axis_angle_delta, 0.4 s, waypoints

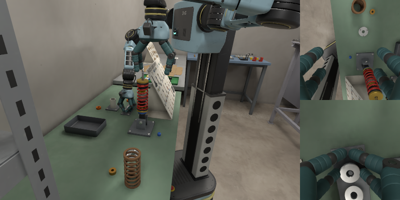R 392 -106 26, 13 17 -98, 79 -61 0, 1, tips 19 -12 128, 19 6 126, -19 22 131, -19 -22 131. L 378 340 393, 0 0 -100, 84 -55 0, 77, tips 19 47 131, 19 -47 131, -19 -47 131, -19 47 131. Base. Camera 550 828 511, -29 -87 -40, -95 31 3

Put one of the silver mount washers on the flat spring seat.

right position: 0.1 0.0 0.5; gripper: 2.1; thumb: 0.0 -0.6 0.4; index: 0.0 1.3 0.6; middle: 0.0 -0.6 0.0; ring: 0.0 0.5 0.0
left position: 0.0 0.0 0.0; gripper: 7.7; thumb: 0.0 0.0 0.0; index: 0.0 0.0 0.0; middle: 0.0 0.0 0.0; ring: 0.0 0.0 0.0
base: 0.0 0.0 0.0
